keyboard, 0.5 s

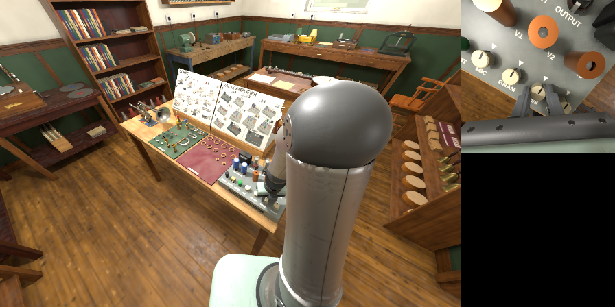R 161 641 336, -1 100 8, 100 1 1, 25. Head 5 46. Camera 718, 0 72 70, 100 0 0

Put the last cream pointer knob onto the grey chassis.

> f3 s1 x8
